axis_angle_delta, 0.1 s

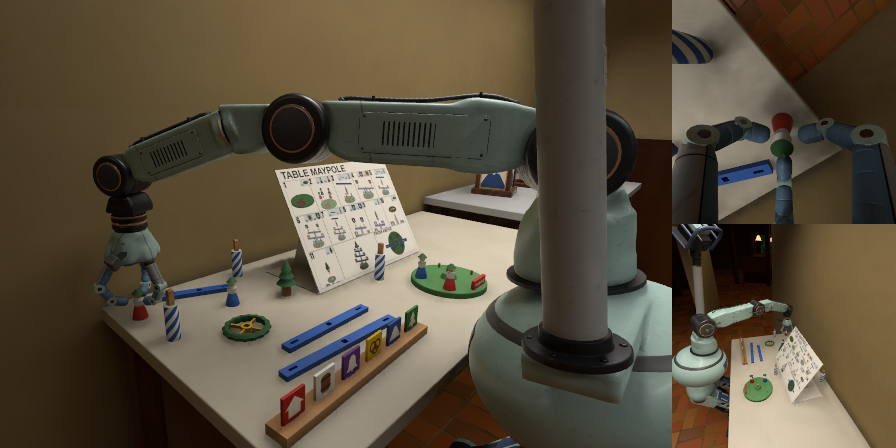R 596 333 31, 0 0 -100, 94 33 0, 34, tips 0 -25 132, 21 13 132, -22 13 132. Base. Camera -171 611 393, 65 -72 -26, -74 -67 2

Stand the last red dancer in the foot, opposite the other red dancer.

position: 0.1 0.0 -1.3; rotation: 0.27 -0.96 0.04 0.3; gripper: 3.2; thumb: 0.0 0.0 0.0; index: 0.0 0.0 0.0; middle: 0.0 0.0 0.0
